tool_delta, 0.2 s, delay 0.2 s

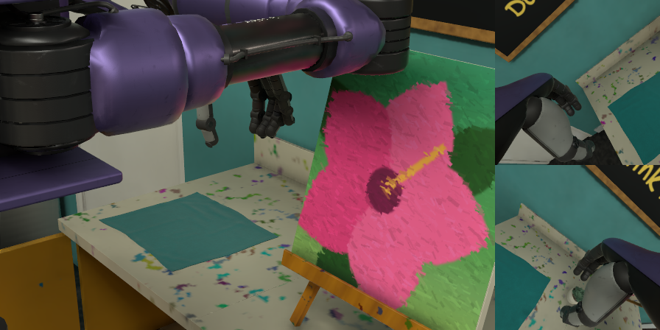R -35 526 1591, 0 100 -2, 80 1 60, 89, tips 26 24 218, 37 140 220, 7 138 219, -22 138 213, -49 164 188. L -322 505 1914, -3 100 0, -80 -2 -61, 89, tips 27 -24 218, 37 -140 220, 7 -138 219, -22 -138 213, -48 -143 191. Camera 824, -1 36 93, 100 2 0

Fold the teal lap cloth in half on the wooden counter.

R528499574498502501469t500514500i500479500m500480500r500480500l500475503 L544483578502502501468t500485500i500521500m500520500r500520500l500516500
